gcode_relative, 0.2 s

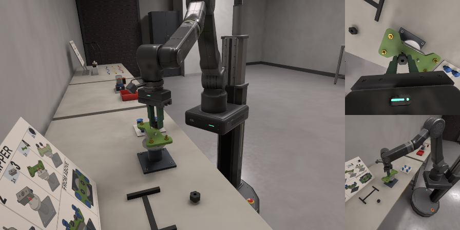R 620 121 1022, 0 0 -100, 6 -100 0, 27. Base. Camera 1111 656 1323, -69 -64 -35, -67 74 -5

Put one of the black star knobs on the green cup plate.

G91 G1 X5.3 Y-0.1 Z-5.2 A0.1 B0.2 C1.1 S14.1
